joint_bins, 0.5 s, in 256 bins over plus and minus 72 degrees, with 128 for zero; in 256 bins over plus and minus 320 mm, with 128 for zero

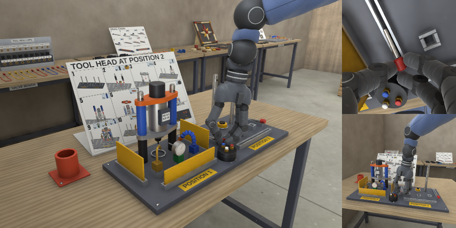R joints 99 44 -117 108 -60 3 -99, 725 -224 851, 1 16 -99, -32 -94 -15, 3, tips 0 -14 176, 15 15 178, -15 8 176. Torso joints 711. Base. Camera 180 291 1213, 80 -48 -36, -51 -86 0

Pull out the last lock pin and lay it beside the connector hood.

128 128 128 128 128 128 128 5 128 125 129 128 133 130 128 128 128 128 128 128 128
